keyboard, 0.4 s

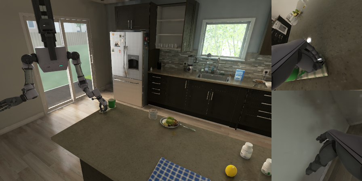R -1008 528 977, -6 20 -98, -100 0 6, 96, tips 15 -12 123, 26 105 124, 5 106 126, -16 106 122, -40 102 103. L -371 823 1451, -14 99 5, -94 -15 32, 15, tips 15 -31 124, 22 -61 125, 5 -60 125, -12 -42 59, -28 -39 53. Base. Camera 852, 0 37 93, 100 0 0

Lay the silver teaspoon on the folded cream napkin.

L> d1 f1 x1 thumb -1 6 1 index 0 -2 1 middle 0 -3 1 ring 0 0 1
